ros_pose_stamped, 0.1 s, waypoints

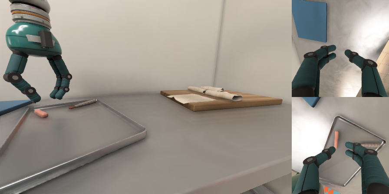R 515 116 906, -1 0 -100, 74 -67 0, 24, tips 0 -21 146, 12 20 147, -12 20 147. L 442 367 982, 17 1 -99, -98 -6 -17, 21, tips 0 20 145, 12 -19 146, -12 -19 146. Base. Head -18 12. Camera 184 -29 956, 93 -30 -21, -31 -95 0
right_pose: {position: {x: 0.5150, y: 0.1159, z: 0.9061}, orientation: {x: 0.913, y: 0.407, z: -0.004, w: 0.000}}
right_gripper: {position: 0.0244}
right_thumb: {thumb_x: 0.0000, thumb_y: -0.0212, thumb_z: 0.1456}
right_index: {index_x: 0.0115, index_y: 0.0202, index_z: 0.1468}
right_middle: {middle_x: -0.0115, middle_y: 0.0204, middle_z: 0.1468}
left_pose: {position: {x: 0.4422, y: 0.3674, z: 0.9822}, orientation: {x: -0.727, y: 0.681, z: -0.059, w: 0.063}}
left_gripper: {position: 0.0212}
left_thumb: {thumb_x: 0.0000, thumb_y: 0.0196, thumb_z: 0.1452}
left_index: {index_x: 0.0115, index_y: -0.0188, index_z: 0.1465}
left_middle: {middle_x: -0.0115, middle_y: -0.0186, middle_z: 0.1463}
base: {forward: 0.0000, left: 0.0000, turn_left: 0.000}
head: {pan: -0.313, tilt: 0.209}

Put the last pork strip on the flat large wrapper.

right_pose: {position: {x: 0.5151, y: 0.1250, z: 0.8969}, orientation: {x: 0.926, y: 0.378, z: 0.003, w: -0.001}}
right_gripper: {position: 0.0242}
right_thumb: {thumb_x: 0.0000, thumb_y: -0.0218, thumb_z: 0.1457}
right_index: {index_x: 0.0115, index_y: 0.0196, index_z: 0.1463}
right_middle: {middle_x: -0.0115, middle_y: 0.0206, middle_z: 0.1467}
left_pose: {position: {x: 0.4422, y: 0.3672, z: 0.9822}, orientation: {x: -0.727, y: 0.681, z: -0.060, w: 0.063}}
left_gripper: {position: 0.0213}
left_thumb: {thumb_x: 0.0000, thumb_y: 0.0196, thumb_z: 0.1453}
left_index: {index_x: 0.0115, index_y: -0.0191, index_z: 0.1468}
base: {forward: 0.0004, left: 0.0001, turn_left: 0.000}
